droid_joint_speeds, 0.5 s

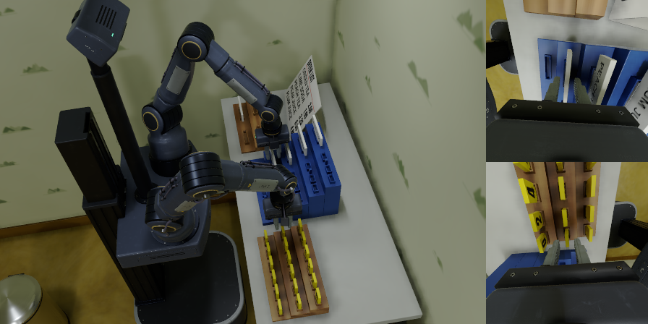R joints 10 24 15 116 -36 48 -60, 402 -218 102, 0 0 -100, -100 0 0, 29. L joints -40 38 -24 107 -6 44 -65, 423 73 105, 0 0 -100, 100 0 0, 28. Torso joints 505. Base. Camera 267 -1039 1370, 3 66 -75, 99 -13 -8

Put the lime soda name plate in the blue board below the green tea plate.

[0.00, 0.00, 0.00, 0.00, 0.00, 0.00, 0.00, 0.74, 0.18, -0.38, -0.07, -0.04, -0.13, 0.32, -0.25, 0.75, 0.000, 0.000, 0.000, 0.000]
